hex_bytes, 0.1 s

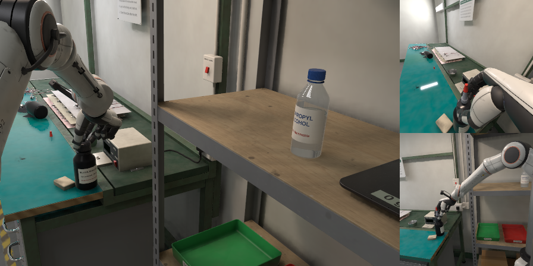R -354 457 1097, -45 87 21, 31 -7 95, 37, tips 22 38 177, 34 95 178, 9 97 178, -14 57 93, -30 56 84. Camera 625, 1 36 93, 100 -3 0

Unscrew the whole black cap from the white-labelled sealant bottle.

7F17F3820800800800DA98078357EC7FD7E47F68007E37F8800800800800800800
